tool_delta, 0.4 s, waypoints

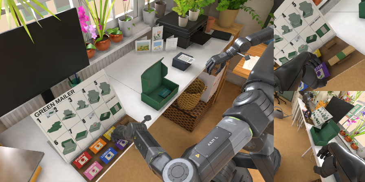R 467 732 921, -17 99 -3, -97 -17 -16, 31, tips 15 24 124, 21 70 126, 4 70 125, -13 71 122, -28 72 109. L -85 846 517, 0 100 0, 76 0 -65, 49, tips 15 -11 125, 21 -75 126, 4 -76 125, -12 -75 122, -28 -78 110. Base. Camera 1609, -1 69 72, 100 2 0

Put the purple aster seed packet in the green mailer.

R500500500501501500501t500501500i500500500m500500500r500500500l500500500 L504499472500500500483t500482498i499508499m501505499r500501500l500504500 B500500500
